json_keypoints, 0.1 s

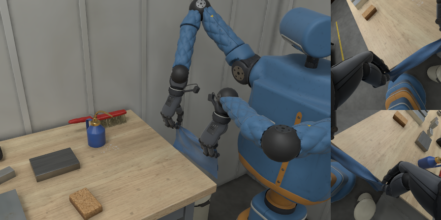R 284 -374 109, -44 -2 -90, 90 5 -44, 0, tips 17 43 121, 24 56 124, 6 56 123, -13 52 121. L 275 -158 106, -43 -6 -90, -90 -4 43, 0, tips 17 -44 121, 24 -58 124, 6 -56 124, -13 -53 121. Camera 951 518 742, -50 -74 -45, -84 54 3
{"right": {"points": [337.2, -371.9, 216.3, 275.4, -374.7, 112.9, 293.3, -373.8, 104.1], "thumb": [16.8, 42.6, 121.3], "index": [24.3, 56.0, 124.0], "middle": [5.6, 56.2, 123.4], "ring": [-13.0, 52.2, 120.7]}, "left": {"points": [326.9, -150.5, 214.2, 266.3, -158.2, 110.5, 284.3, -157.5, 101.8], "thumb": [17.4, -44.1, 120.9], "index": [24.4, -57.5, 124.4], "middle": [5.6, -56.0, 123.8], "ring": [-13.1, -52.5, 120.9]}}

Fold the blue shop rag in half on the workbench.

{"right": {"points": [346.9, -371.0, 210.2, 285.7, -373.8, 106.6, 303.7, -372.8, 97.8], "thumb": [18.9, 54.6, 116.2], "index": [23.3, 46.2, 120.0], "middle": [5.6, 53.2, 122.3], "ring": [-13.1, 52.1, 120.7]}, "left": {"points": [336.8, -149.5, 210.4, 276.7, -156.7, 106.3, 294.8, -156.1, 97.7], "thumb": [19.3, -55.4, 115.9], "index": [23.5, -47.4, 120.3], "middle": [5.6, -52.8, 122.6], "ring": [-13.2, -52.8, 120.9]}}
